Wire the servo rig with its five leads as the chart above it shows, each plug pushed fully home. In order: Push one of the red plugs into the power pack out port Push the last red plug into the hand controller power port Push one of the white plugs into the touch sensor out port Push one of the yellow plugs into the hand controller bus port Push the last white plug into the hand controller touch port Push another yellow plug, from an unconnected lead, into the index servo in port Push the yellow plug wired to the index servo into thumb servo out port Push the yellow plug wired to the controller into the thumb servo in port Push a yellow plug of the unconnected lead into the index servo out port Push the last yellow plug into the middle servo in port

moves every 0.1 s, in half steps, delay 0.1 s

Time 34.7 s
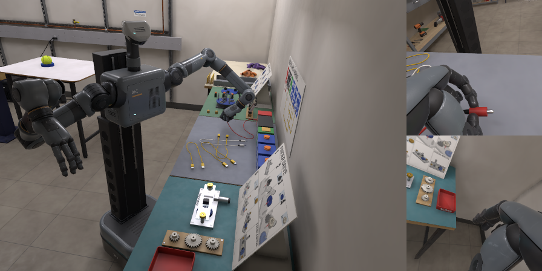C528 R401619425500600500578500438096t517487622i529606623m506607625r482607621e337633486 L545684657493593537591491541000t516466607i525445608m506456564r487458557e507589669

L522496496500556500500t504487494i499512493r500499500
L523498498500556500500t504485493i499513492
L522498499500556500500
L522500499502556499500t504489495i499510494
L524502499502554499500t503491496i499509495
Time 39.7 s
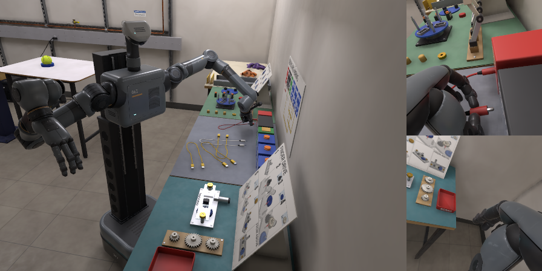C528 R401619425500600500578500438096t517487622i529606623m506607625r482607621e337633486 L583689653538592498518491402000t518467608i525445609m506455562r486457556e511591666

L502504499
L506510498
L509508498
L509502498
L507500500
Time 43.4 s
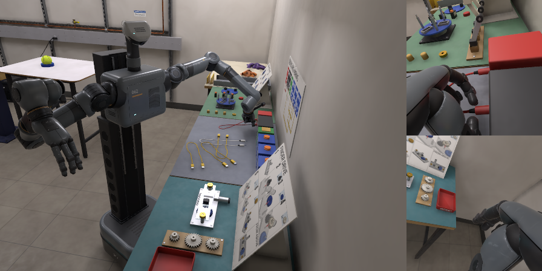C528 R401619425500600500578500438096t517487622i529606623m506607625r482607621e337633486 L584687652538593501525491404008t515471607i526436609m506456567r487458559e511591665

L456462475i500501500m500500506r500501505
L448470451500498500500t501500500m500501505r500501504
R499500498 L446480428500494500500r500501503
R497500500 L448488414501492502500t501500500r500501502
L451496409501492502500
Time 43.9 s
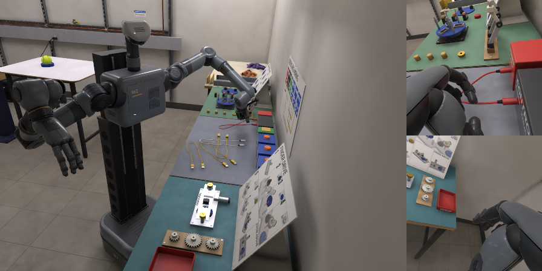C528 R401619425500600500578500438096t517487622i529606623m506607625r482607621e338633485 L573679643538592502527490404009t517471608i526436609m506456574r487459565e508587667

L454508407500492500500
L457516407500492500500
L462528413498494501500e544546459
L468536424498496501500e540542457
L479538446
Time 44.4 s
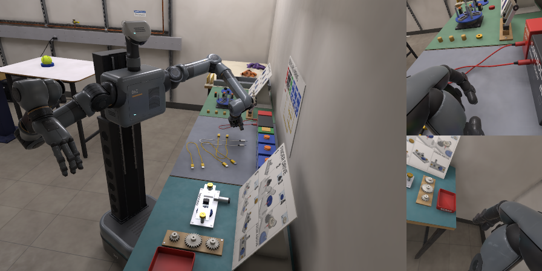C528 R401619425500600500578500438096t517487622i529606623m506607625r482607621e337633486 L560682618538592505534491406009t517471608i525436609m506457574r487460567e518596660

L487536470
L493524488
L498508497500500500500
R500500500
hold
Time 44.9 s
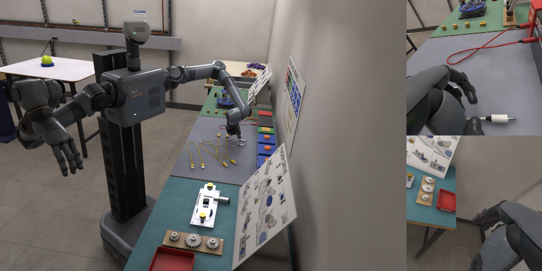C528 R401619425500600500578500438096t517487622i529606623m506607625r482607621e337633486 L557689610538592505535491407009t517471608i525436609m506457574r487460567e523603654

L503500500
L508506501500502500500
L517512502500504500500
L523518500500506500500
L523520500500506500500
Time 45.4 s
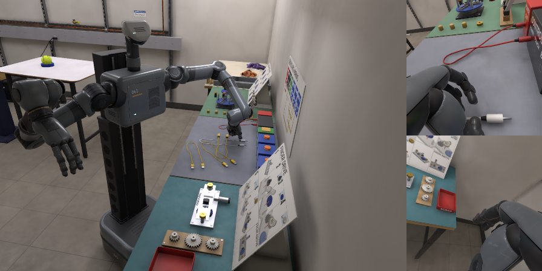C528 R401619425500600500578500438096t517487622i529606623m506607625r482607621e337633486 L560691610538592504533491406009t517471608i525436609m506457574r487460567e523603653

L518522501500506500500
L514520502
L508520501
L506518501
L503514500
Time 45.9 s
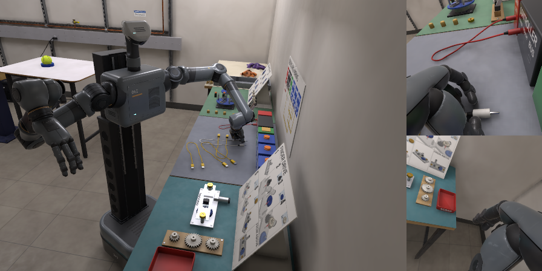C528 R401619425500600500578500438096t517487622i529606623m506607625r482607621e337633486 L564697611538593503530491405009t517471608i525436609m506457574r487460567e524606651

L501510502
L501506502
hold
hold
hold
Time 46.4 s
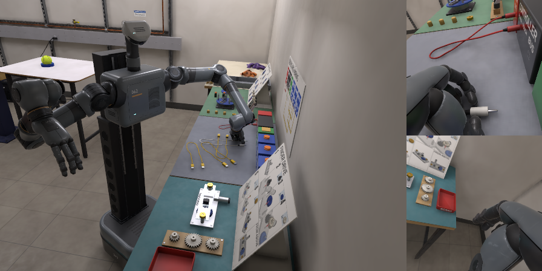C528 R401619425500600500578500438096t517487622i529606623m506607625r482607621e337633486 L564698611538593503530491405009t517471607i525436609m506457574r487460567e524608651

Lt500496500i500505500
hold
hold
Li500505500
L498502501
Lt500503500i500500499
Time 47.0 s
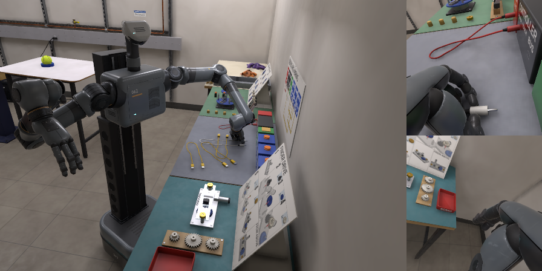C528 R401619425500600500578500438096t517487622i529606623m506607625r482607621e337633486 L564698611538592503530491405002t518468607i525442609m506457574r487460567e524608651

L498496501t500496498i500504497m500500499r500500499
L500484500t501489495i499509494m500500497r500500497
L500464500500502500500t501487494i499511493
L498450501500506500500t501493497i499506497m500500497r500500497
L498450501500510500500t502495498i500506498m500500497r500500497
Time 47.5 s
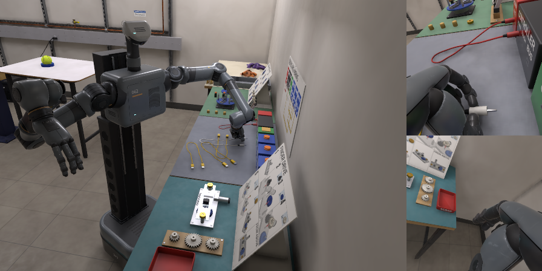C528 R401619425500600500578500438096t517487622i529606623m506607625r482607621e337633486 L564693611538593503529491405000t516466606i525444607m506456572r487460564e524606652

L498458501500514500500m500500497r500500497
L508482501500512500500m500500497r500500497
L524510499500508500500m500500497r500500497
L532522496
L535516493500502500500m500500497r500499498
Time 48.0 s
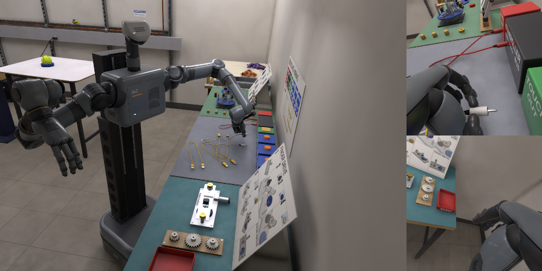C528 R401619425500600500578500438096t517487622i529606623m506607625r482607621e337633486 L567688611538593499520491402000t517467607i525445608m506456567r487460559e522601655

L529508495
L520502497
L512500499t502494498m500499498r500499499
hold
hold
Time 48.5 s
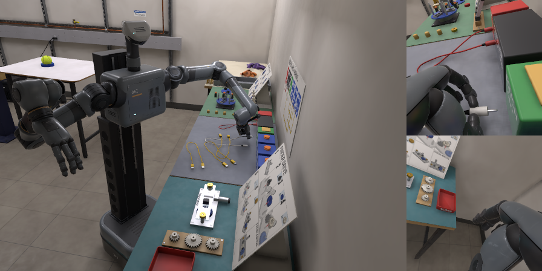C528 R401619425500600500578500438096t517487622i529606623m506607625r482607621e337633486 L573690610538593499519491402000t517467607i525445608m506456564r487459557e524604652

Lt501492497i499507497r500499499
hold
L507500500
L518500497
L520500497
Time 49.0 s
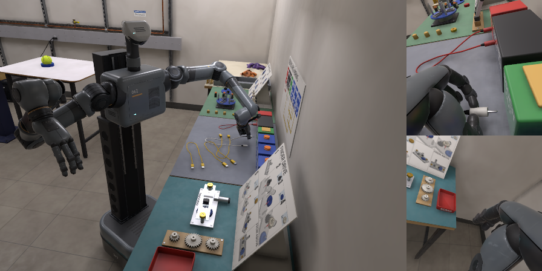C528 R401619425500600500578500438096t517487622i529606623m506607625r482607621e337633486 L575690609538592499519491402000t516467607i525445608m506455563r486457556e524604651

L513500498
L509498498
L507498500
L507498500
L506498498
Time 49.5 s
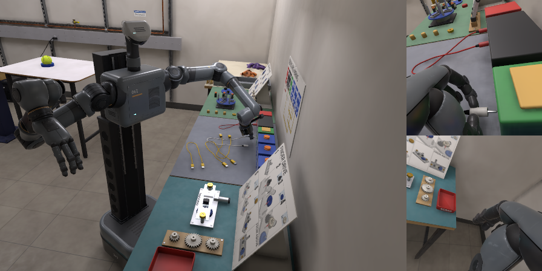C528 R401619425500600500578500438096t517487622i529606623m506607625r482607621e337633486 L577690609538593499519491402000t516467607i525445608m506455563r486457556e525605650

L508498497t503492497i499508496
L510498497t504490496i499509495
L510498497t504489495i499511493
Lt505487494i499512492
Lt506486493i499514491
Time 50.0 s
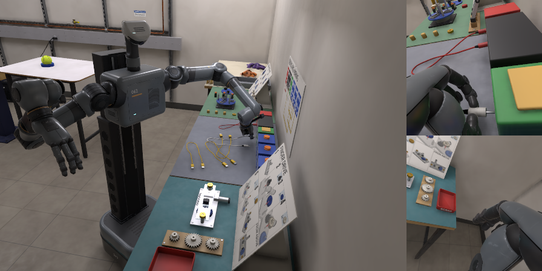C528 R401619425500600500578500438096t517487622i529606623m506607625r482607621e338633486 L578689609538593499519491402000t515466607i525445608m506455563r486457556e525605650

Lt506485492i499515490
R502500499 L509500496
hold
L508500497
hold
L504500499
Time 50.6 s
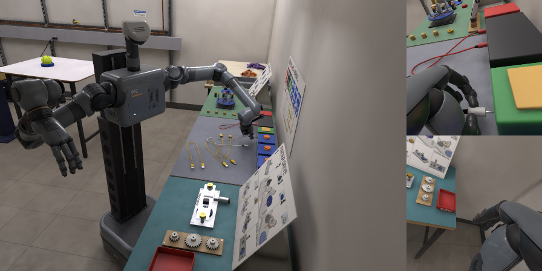C528 R401619425500600500578500438096t517487622i529606623m506607625r482607621e338633486 L578690609538593499519491402000t515465606i525445608m506455563r486457556e525605650

L496500501
R503500500 L488500501
L482500503t506487494i499514491
L485500504t505491496i499510494
L491500502t505494498i499508496
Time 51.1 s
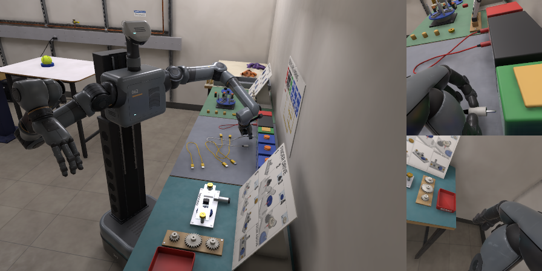C528 R401619425500600500578500438096t517487622i529606623m506607625r482607621e337633486 L575690609538592498519491402000t516466607i525445608m506455563r486457556e524604651

hold
hold
hold
hold
L506502501
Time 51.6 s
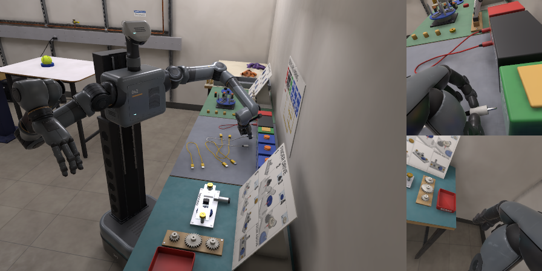C528 R401619425500600500578500438096t517487622i529606623m506607625r482607621e337633486 L575690609538592499519491402000t518467608i525445609m506455563r486457556e524604651

L508504501
L510504500
L507502500
L507500500
L507498500
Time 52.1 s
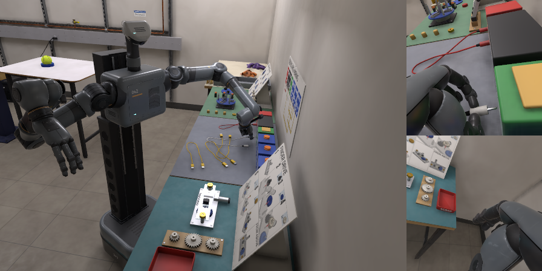C528 R401619425500600500578500438096t517487622i529606623m506607625r482607621e337633486 L577690609538593499519491402000t518467608i525445609m506455563r486457556e524605651

L507498500
L507498500
L510498500t502491496i499509494
L512498499t503489495i499511493
Lt504488494i499512492
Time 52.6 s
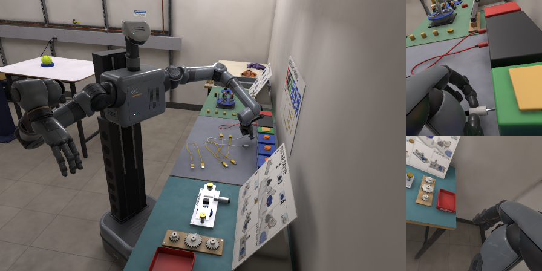C528 R401619425500600500578500438096t517487622i529606623m506607625r482607621e338633486 L578690610538593499519491402000t517466607i525445609m506455563r486457556e525605650

L509498498t505486494i499514491
Lt505485493i499515490
Lt505484492i499516489
hold
L500500500
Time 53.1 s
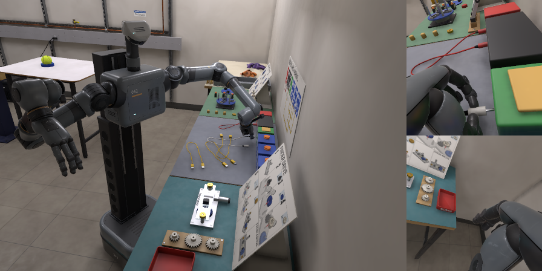C528 R401619425500600500578500438096t517487622i529606623m506607625r482607621e338633486 L578690610538593499519491402000t516466607i525445609m506455563r486457556e525605650

L491500502
L484500502
L482500503t505488495i499512492
L487500502t505493497i499508495m500499499r500499499
hold
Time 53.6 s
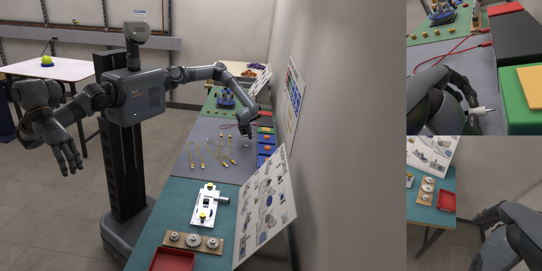C528 R401619425500600500578500438096t517487622i529606623m506607625r482607621e337633486 L575690610538592498519491402000t517466607i525445609m506455563r486457556e524604652

hold
Lm500500501r500500501
hold
L500498500501500502500
L499498498502504506500
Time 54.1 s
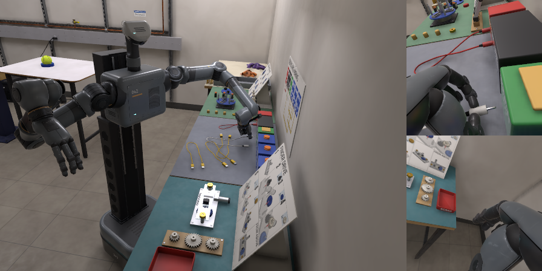C528 R401619425500600500578500438096t517487622i529606623m506607625r482607621e337633486 L575690610538593499519491402001t518467607i525445609m506455563r486457556e524604652

L500498497501506512500
L500498497501506512500
L500498497501508512500
L502500499
hold
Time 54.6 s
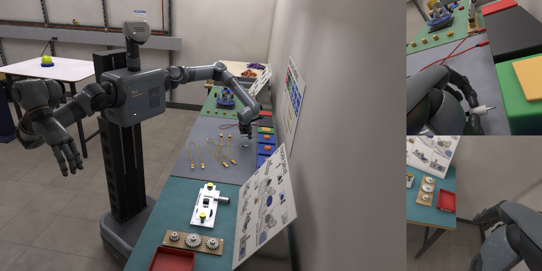C528 R401619425500600500578500438096t517487622i529606623m506607625r482607621e337633486 L574690609529596498514494401001t518467607i525445609m506455563r486457557e524604651

hold
hold
L505498496
L508498494
L509498496
L509500498
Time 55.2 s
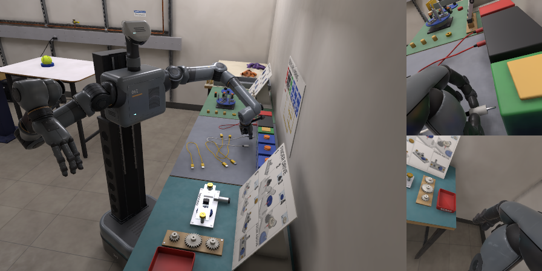C528 R401619425500600500578500438096t517487622i529606623m506607625r482607621e337633486 L576690609529596498514494401001t518467607i525445609m506455563r486457557e525605650

L507500500
L507498500
L506498501
L506500501
L507500502
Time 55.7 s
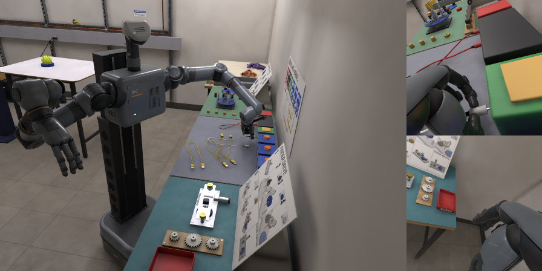C528 R401619425500600500578500438096t517487622i529606623m506607625r482607621e337633486 L578689609529596498514494401001t518467607i525445609m506455563r486457557e525605650

L507500502
Li499509494
Lt503490496i499510493
Lt503489495i499512492
Lt504487495i499513491
